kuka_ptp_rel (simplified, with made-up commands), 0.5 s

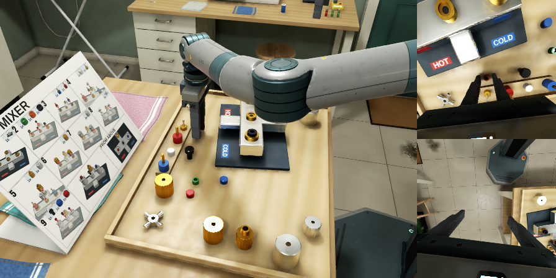R joints 85 43 -58 124 -77 115 -97, 476 -215 264, 0 0 -100, 0 100 0, 128. L joints 83 40 -94 81 86 -81 51, 691 297 33, 0 0 -100, -16 99 0, 34. Torso joints 754. Base. Camera 300 1063 687, 33 -71 -63, -91 -42 0

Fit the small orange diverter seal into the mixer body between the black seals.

L: PTP_REL {A1 -0.06, A2 -0.13, A3 0.03, A4 -0.25, A5 0.06, A6 -0.05, A7 -0.12}
L: GRIP(10.0)
